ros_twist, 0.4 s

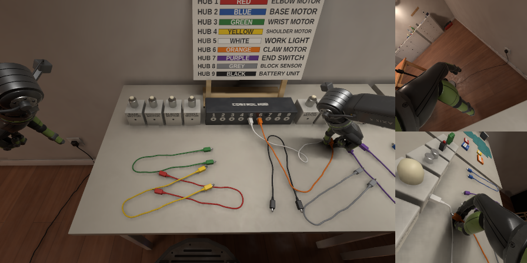R 466 -470 15, 4 -1 -100, -14 -99 0, 10, tips 15 31 124, 23 58 126, 7 55 125, -10 40 66, -22 39 59. L 382 426 147, 3 0 -100, -1 -100 0, 96, tips 15 12 123, 23 -106 124, 6 -106 125, -10 -40 66, -21 -39 60. Base. Head 0 52. Camera 97 0 551, 62 0 -79, 0 -100 0

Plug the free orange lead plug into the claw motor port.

right_twist: {linear: {x: 0.000, y: 0.000, z: 0.000}, angular: {x: 0.00, y: 0.00, z: 0.00}}
right_gripper: {position: 0.000}
right_thumb: {thumb_x: 0.010, thumb_y: 0.072, thumb_z: -0.029}
right_index: {index_x: -0.007, index_y: -0.039, index_z: -0.014}
right_middle: {middle_x: -0.003, middle_y: -0.028, middle_z: -0.015}
right_ring: {ring_x: 0.000, ring_y: -0.001, ring_z: -0.006}
right_little: {little_x: 0.002, little_y: 0.000, little_z: -0.007}
left_twist: {linear: {x: 0.000, y: 0.000, z: 0.000}, angular: {x: 0.00, y: 0.00, z: 0.00}}
left_gripper: {position: 0.096}
left_thumb: {thumb_x: 0.000, thumb_y: 0.000, thumb_z: 0.000}
left_index: {index_x: 0.000, index_y: 0.000, index_z: 0.000}
left_middle: {middle_x: 0.000, middle_y: 0.000, middle_z: 0.000}
left_ring: {ring_x: 0.000, ring_y: 0.000, ring_z: 0.000}
left_little: {little_x: 0.000, little_y: 0.000, little_z: 0.000}
cmd_vel: {linear: {x: 0.000, y: 0.000}, angular: {z: 0.000}}
head: {pan: 0.00, tilt: 0.00}
